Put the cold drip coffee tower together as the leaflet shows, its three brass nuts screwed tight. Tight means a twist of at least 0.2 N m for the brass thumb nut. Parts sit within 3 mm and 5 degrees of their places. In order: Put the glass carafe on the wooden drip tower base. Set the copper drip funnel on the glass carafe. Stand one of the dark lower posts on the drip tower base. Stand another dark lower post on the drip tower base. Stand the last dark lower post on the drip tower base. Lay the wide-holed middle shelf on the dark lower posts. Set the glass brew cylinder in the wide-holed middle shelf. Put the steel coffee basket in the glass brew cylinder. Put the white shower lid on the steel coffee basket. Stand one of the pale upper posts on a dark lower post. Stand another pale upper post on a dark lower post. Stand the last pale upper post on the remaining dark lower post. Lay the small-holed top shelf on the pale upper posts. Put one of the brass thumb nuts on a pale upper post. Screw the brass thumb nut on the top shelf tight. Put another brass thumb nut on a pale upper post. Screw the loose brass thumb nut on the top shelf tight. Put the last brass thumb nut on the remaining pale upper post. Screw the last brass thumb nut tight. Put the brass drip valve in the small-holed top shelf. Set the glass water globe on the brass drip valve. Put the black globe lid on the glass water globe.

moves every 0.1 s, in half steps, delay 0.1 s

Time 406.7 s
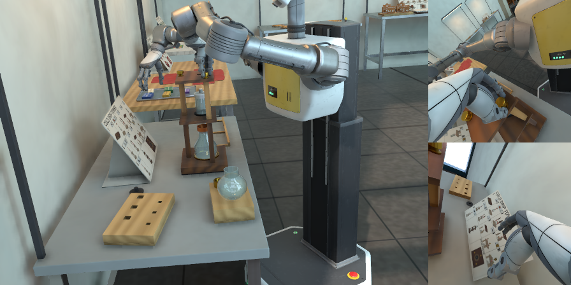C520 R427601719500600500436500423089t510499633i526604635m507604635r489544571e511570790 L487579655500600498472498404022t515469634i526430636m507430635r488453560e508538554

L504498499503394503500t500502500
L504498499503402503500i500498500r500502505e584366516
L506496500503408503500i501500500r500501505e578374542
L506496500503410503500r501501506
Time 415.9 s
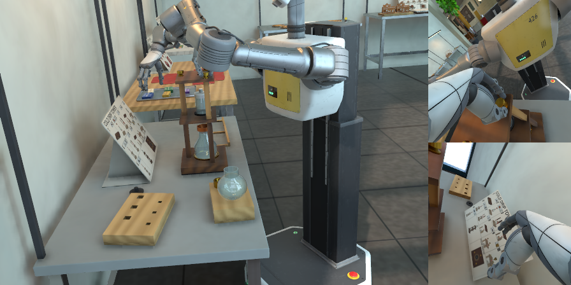C520 R427601719500600500436500423089t510499633i526604635m507604635r489544571e511570790 L488579655500600500421500439020t515469634i526434636m506431635r489454560e501545567

L504498499500454500500t500499500i500499500
L503498500501470501500t500503500i500495500m500495500r500500501e515486472
Lt499504500i500492500m501495500r500502505
Li500494500m501496500r500501506
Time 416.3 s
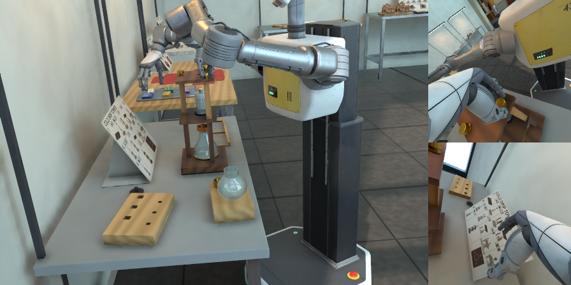C520 R427601719500600500436500423089t510499633i526604635m507604635r489544571e511570790 L488579655500600500442500419024t515470634i526430635m506428635r489454561e505542558

L503498497500500500500t500501500i500498500m501500500r500501506
L503498497r500501506
L503498497500494500500t501496500i500504500m500503500r500501505
L503500497500482500500i500505500m500505500
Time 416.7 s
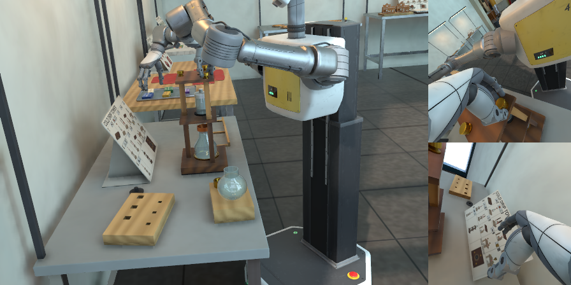C520 R427601719500600500436500423089t510499633i526604635m507604635r489544571e511570790 L488578655500600500442500418029t515472634i526427635m507427635r489456569e505541558

L503500497500482500500t501496500i500506500
L504498499t500497500i500506500m500505500r500500501
L503498500501498501500i500506500m500499500
Lt500502500i500504500m500499500
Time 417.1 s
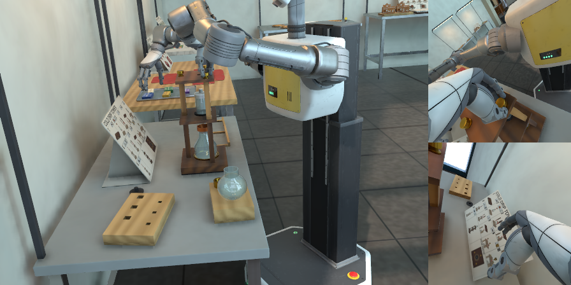C520 R427601719500600500436500423089t510499633i526604635m507604635r489544571e511570790 L488579654500600500450500413020t515469634i526433636m507431636r489456571e506540555

Lt501490497i499505498m500506498r500500499
Lt502480494i498509496m500511496r500500497
L501500499500504500500t501485496i498506497m500507497
L501502499500510500500t501484495i498507497m500507497r500500497
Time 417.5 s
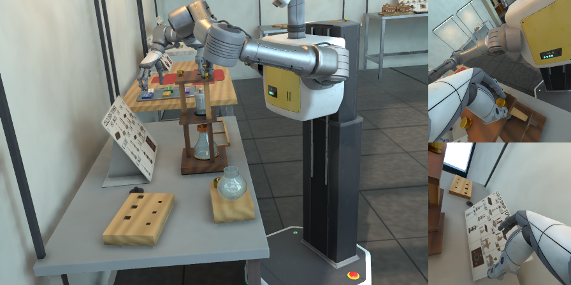C520 R427601719500600500436500423089t510499633i526604635m507604635r489544571e511570790 L488579654500600500450500413017t516467634i526435635m507432635r489456570e507540555

L504504499500526500500t502481494i498509497m499509497r500500497
L503504500500552500500t502479493i498511496m499510496r500500497e475522549
L503504500500570500500t502476492i498513496m499512496r500500497
L503502500497576500500t502474490i498515495m500513494r500499497
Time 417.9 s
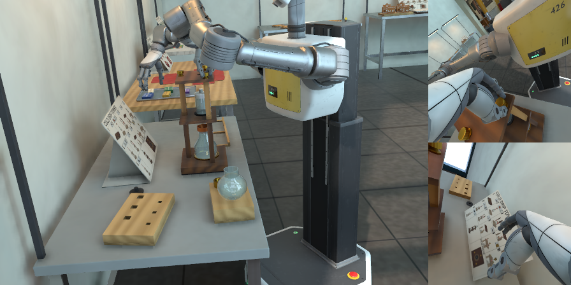C520 R427601719500600500436500423089t510499633i526604635m507604635r489544571e511570790 L488579654500600501428500430016t516466633i526434635m506433635r489456566e504543560

L504502502497560500500t502473490i497515495m501514494r500499497
L504504502499530499500t502473489i497516494m501513494r500499497
L506502500500510500500t502473490m501512495r500499497
L506502497t502473489
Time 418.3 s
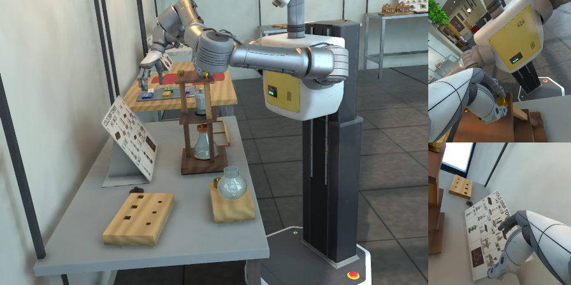C520 R427601719500600500436500423089t510499633i526604635m507604635r489544571e511570790 L487579654500600501410501457015t516465633i527433636m506434634r489455562e500547571

Lt502473489r500499499
Lt502473489r500499499
L506502500499500501500t501479493i497513496m500508497
L504500499499484501500t500493498i499504499m500503499e505492490
L504496499500464500500t500501500i500499500m500499500r500501501
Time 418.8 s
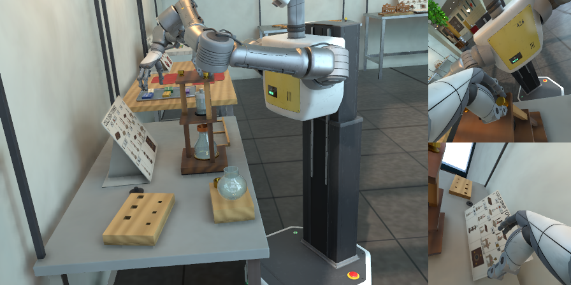C520 R427601719500600500436500423089t510499633i526604635m507604635r489544571e511570790 L487579654500600500410500457015t516465633i527434636m505434634r489454560e500547571

L504496499500440500500
L504498499500424500500i500499500m500499500e530474430
L506498497503432500500t500500499i500499500
L506498497503450500500t500502500i500497500m500498500
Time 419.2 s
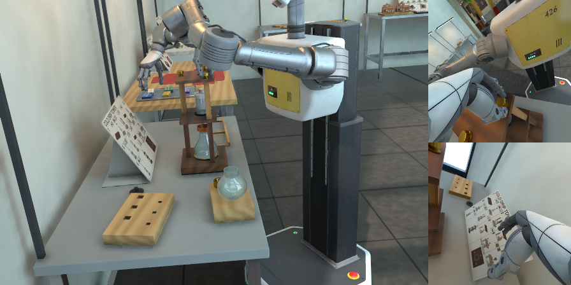C520 R427601719500600500436500423089t510499633i526604635m507604635r489544571e511570790 L487579654500600499434499425020t516468634i527432636m505432635r489455561e504543561

L503498500501472501500t499504500i500496500m500496500
Lm500496499
Lt500501500i500497500m500498500r500501502
L503498497501500499500i499498500m501499500r500501506
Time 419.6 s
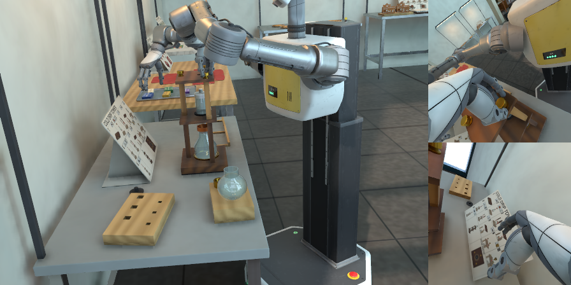C520 R427601719500600500436500423089t510499633i526604635m507604635r489544571e511570790 L488579655499600500454500411027t515471634i527428636m505428635r489455561e507539555

Lt500500501r500501506
L504498499500498500500i499504500r500501508
L506500500500488500500t500497501i499507500m501504501
L506500500500480500500t501495500e513480488
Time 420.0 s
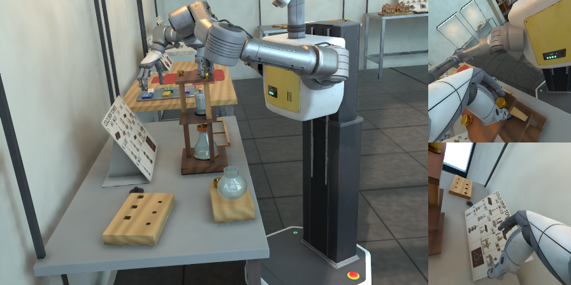C520 R427601719500600500436500423089t510499633i526604635m507604635r489544571e511570790 L488578654500600500455500411028t515472634i526427636m506427635r489456568e507540554

L506498497501486501500t501494500i500507500m500505500
Lt500499500m500506500
L503498500500498500500t501494498i499504498m500504498
Lt502481494i498508496m500508496r500500497
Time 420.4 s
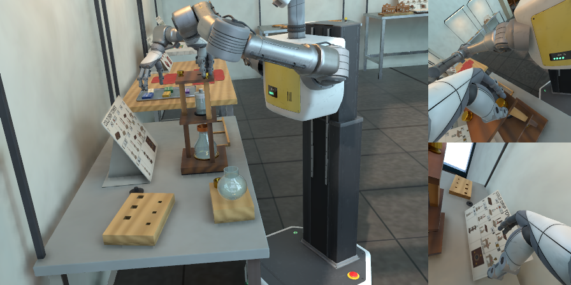C520 R427601719500600500436500423089t510499633i526604635m507604635r489544571e511570790 L488578654500600501463501407020t515469635i526434636m507431636r489457571e509537552

Lt503469488i497513494m499512493
L504498499500502500500t503469488i497515495m499514494r500500497
L504502499500508500500t503470488r500500497
L504504499500516500500t503471489m500514494r500500497
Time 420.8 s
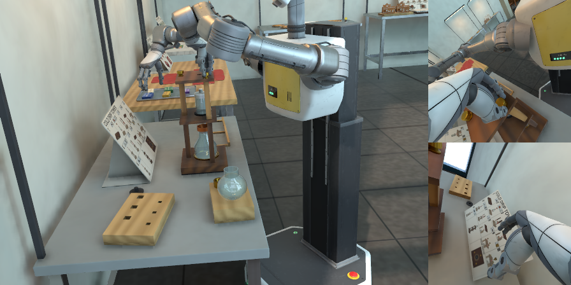C520 R427601719500600500436500423089t510499633i526604635m507604635r489544571e511570790 L488579654500600500463500407016t516466634i526435635m506432635r489457568e509537552

L503504500500532500500t503471488i498515494r500500497
L501504499499548501500t503471488r500499497
L503504500499564501500t503471488r500499497
L504504502500574500500t502471489r500499497e467528570
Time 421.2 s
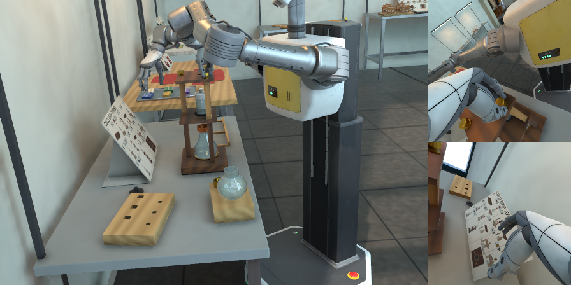C520 R427601719500600500436500423089t510499633i526604635m507604635r489544571e511570790 L488579654500600500444500417016t516466634i526435635m506433635r489456565e505542557

L504502502500570500500t502472489
L504502502497560500500t502472489m500515494r500499498
L506502500497536500500t502472489
Lt502472489i497511496m500516493r500498499
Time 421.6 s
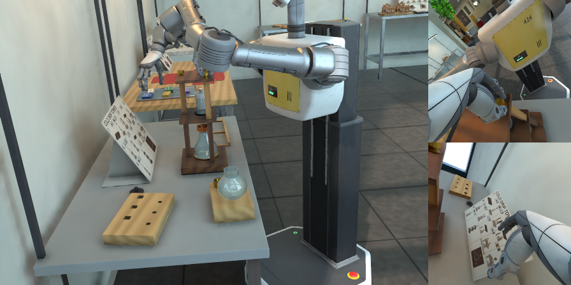C520 R427601719500600500436500423089t510499633i526604635m507604635r489544571e511570790 L488579654500600501412500452014t516465633i526438634m506432635r489455561e500546569

L504502499500506500500t502472489
Lt502472489
L504502502t502472489
L504502502500500500500t501479492i499508497m500513495
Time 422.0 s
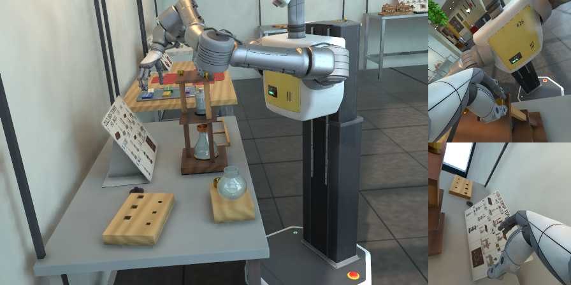C520 R427601719500600500436500423089t510499633i526604635m507604635r489544571e511570790 L488579654500600501410500457014t516465633i525438634m505431635r489453560e500547571

L504500502500484500500t500493498i500503499m500504499
L504496502499464501500t500501500i500499500m501500500e512488469
L503496500499438501500m501499500
L504498499500422500500i499499500e530472433
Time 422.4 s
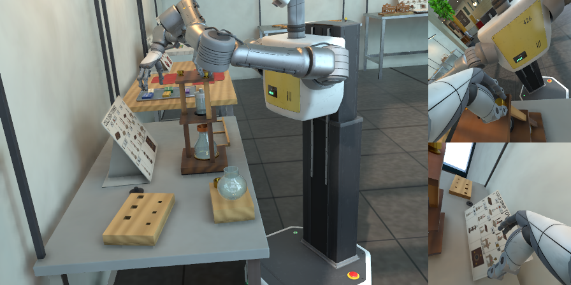C520 R427601719500600500436500423089t510499633i526604635m507604635r489544571e511570790 L488579654500600500416500445016t516466634i526437634m505430636r489453560e501545567

L503498497503430500500t500500499i500499500m499500500
L503498497503448500500t500502500i500497500m499498500
L501498499503472500500t499504500i500492500m500495499r500501503
Lt499504500i500491500m501496499r500501506
